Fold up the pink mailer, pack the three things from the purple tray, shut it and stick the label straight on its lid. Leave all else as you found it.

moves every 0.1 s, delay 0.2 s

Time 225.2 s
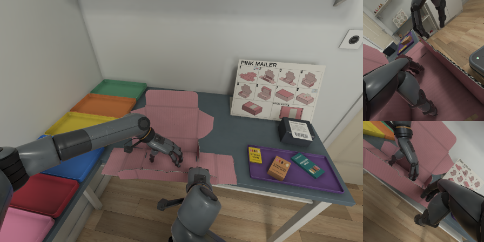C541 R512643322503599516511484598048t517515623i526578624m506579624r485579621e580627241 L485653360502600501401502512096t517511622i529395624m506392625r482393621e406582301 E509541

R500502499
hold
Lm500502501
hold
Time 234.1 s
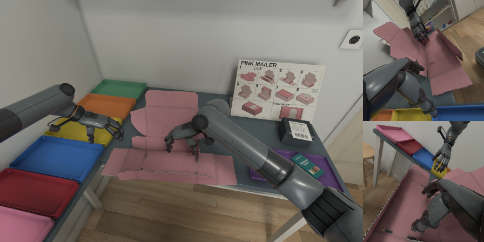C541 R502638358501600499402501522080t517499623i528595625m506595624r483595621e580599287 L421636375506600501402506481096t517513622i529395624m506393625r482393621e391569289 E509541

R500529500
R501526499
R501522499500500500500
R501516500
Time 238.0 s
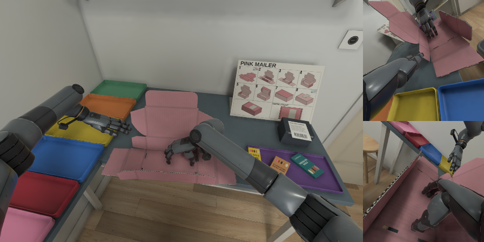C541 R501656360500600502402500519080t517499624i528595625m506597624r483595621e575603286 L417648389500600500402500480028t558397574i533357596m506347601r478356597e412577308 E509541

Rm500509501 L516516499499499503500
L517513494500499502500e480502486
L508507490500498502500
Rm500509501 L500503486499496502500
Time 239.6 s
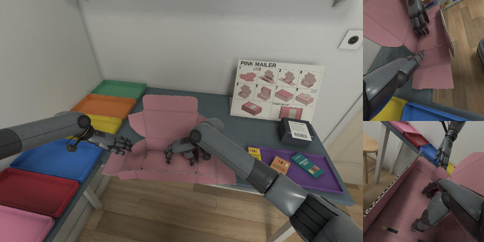C541 R501655360500600502402500519080t517498624i528593625m506595624r483595621e575603286 L424649362484598493411483457028t558397574i533357597m506347601r478356597e385564281 E509541

Rt500506501 L511497484499497500500
L514498486499497500500
Rt500507501 L517499488499496500500
L519499490499495501500i500500501
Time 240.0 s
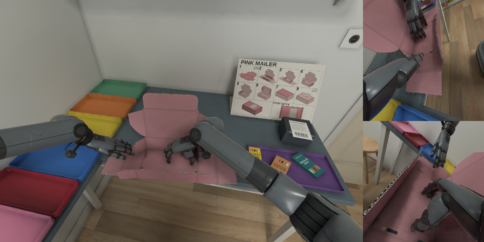C541 R501654360500600501402500519080t517497624i528593625m506595624r483595621e575603286 L429647354484598491414481453028t558397574i533358596m506347602r478356597e382557277 E509541

L521500491499494501500
L521501493499493501500
L521502494499492501500
L522502495499492501500m500499499
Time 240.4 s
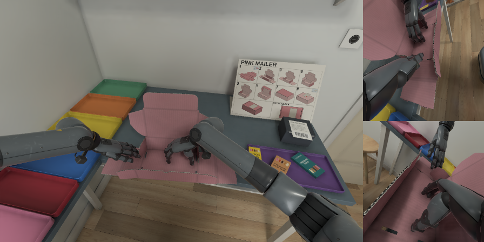C541 R501654360500600501402500519080t517497624i528593625m506595624r483595621e575603286 L438646349483598489419480445028t558397574i533357597m506348602r478356597e382556276 E509541

L522503498499492501500m500499498
L521504500499491501500
L519504502498492501500
L518505503498493501500
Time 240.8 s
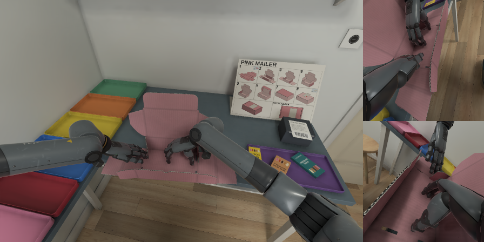C541 R501654360500600501402500519080t517497624i528593625m506595624r483595621e575603286 L447646347483597485428478434028t558397574i533358597m506347602r478356597e383559278 E509541

L517505504499494501500m500501500
L513504504499495501500
Lm500501501
Lm500499499
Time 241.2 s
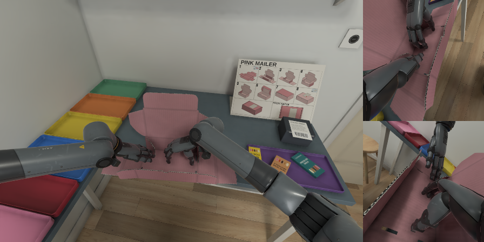C541 R501654360500600501402500519080t517497624i528593625m506595624r483595621e575603286 L454648348484597481435475428027t558397574i533358597m506349602r478356597e385565281 E509541

L500502502m500498499
Rt500508501 Lm500499500
L498502501
L492501497500501500500m500499500
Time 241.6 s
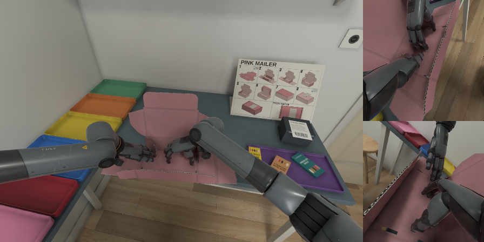C541 R501654360500600501402500519080t517497624i528593625m506595624r483595621e575603286 L455648348483597481435475428028t558397574i533358597m506348602r478356597e385565282 E509541

L487500494m500498499
L485501494500501499500
L483502495501501499500
L481503496501500499500
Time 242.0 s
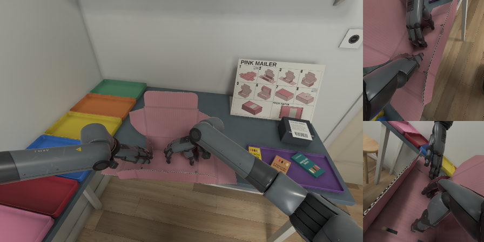C541 R501654360500600501402500519080t517497624i528593625m506595624r483595621e575603286 L450647345484597482434476428028t558397574i533358597m506347602r478356597e383561278 E509541

L480503499501500499500m500498497
L481503504501500499500
L483503508501500499500
L485502508500500499500m500499498
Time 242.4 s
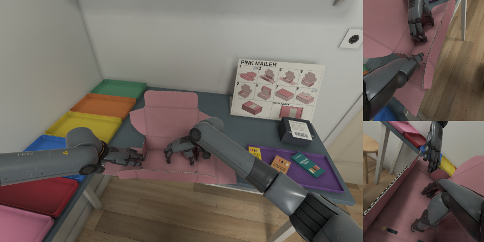C541 R501654360500600501402500519080t517497624i528593625m506595624r483595621e575603286 L441648344485598485434479428028t558397574i533358597m506348603r478356597e381556273 E509541

L488499507500498499500
L493492506502494498500
L497487504503491497500
L499485503504488497500
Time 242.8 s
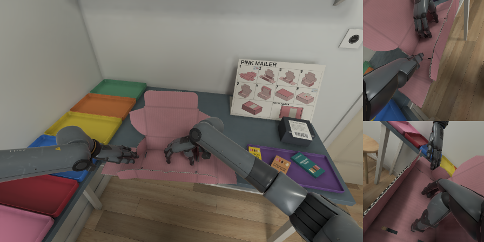C541 R501654360500600501402500519080t517497624i528593625m506595624r483595621e575603286 L437646346488598486436482425027t558397574i533358597m506350605r478356597e380554271 E509541

L501485503504487497500
L501487502505486497500
L502489501506486496500
L504489499506486496500
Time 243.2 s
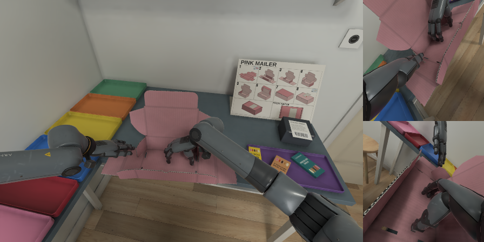C541 R501654360500600501402500519080t517497624i528593625m506595624r483595621e575603286 L437639347495600492452490413027t558397574i533358597m506350605r478356597e379548267 E509541

L506490498506485496500
L508491497506485496500
L510493496506486496500
L512495495506487496500
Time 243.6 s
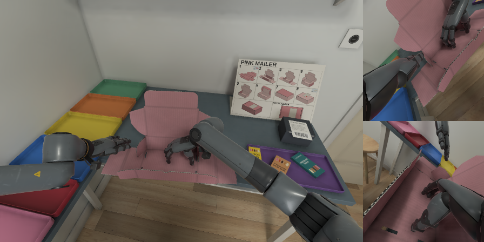C541 R501654360500600501402500519080t517498624i528593625m506595624r483595621e575603286 L440634345501600501472502404027t558397574i533358597m506350605r478356597e379544263 E509541

L512496495505488497500
L512497496504489497500
L510499497504491497500
hold
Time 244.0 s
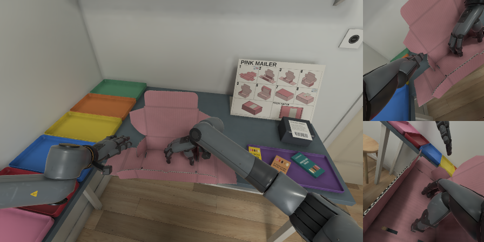C541 R501654360500600501402500519080t517498624i528593625m506595624r483595621e575603286 L445631342505599511491511401027t558397574i533358597m506350605r478356597e379546262 E509541

hold
L500502502499500500500
hold
hold
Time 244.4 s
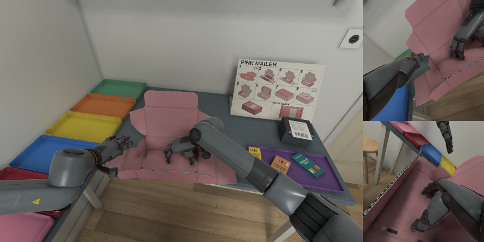C541 R501654360500600501402500519080t517498624i528593625m506595624r483595621e575603286 L446631342506599513495513401027t558397574i533358597m506350605r478356597e378547262 E509541

hold
Lm500499498
Lt507505502i500503503
Lt520523513i499511511m500508506r500504504
Lt520551532i497525521m500523514r501512511
Lt495578545i497528521m500535516r503527520
Lt451591538i498520514m500533510r503524516
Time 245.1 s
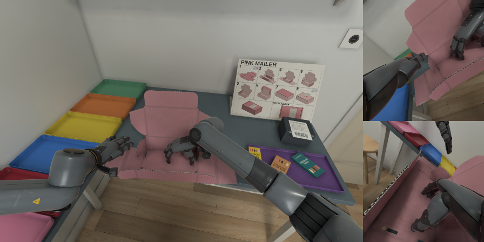C541 R501654360500600501402500519080t517498624i528593625m506595624r483595621e575603286 L446631342506599513495513401031t570408581i532364604m506356611r478358599e378547262 E509541

Lt445569520i498515508r502523512
Lt456540504r501514506
Lt481518497m500502500
Lt490500499i500503501m500503500r501505501
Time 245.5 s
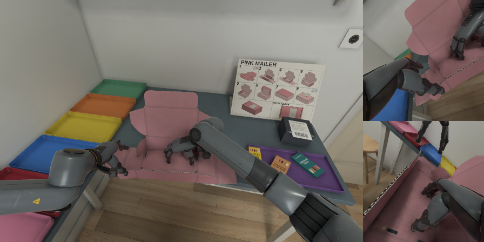C541 R501654360500600501402500519080t517498624i528593625m506595624r483595621e575603286 L446631342506599513495513401094t531502625i529391622m506391624r481387619e378547262 E509541

L500507502t495491500i499507501m500508500r501509500
L499515502t497486501i499512501m500512500r501512500
L499520502i499515501m500512500r501512500
L500522503i499513500m500512500r501513500
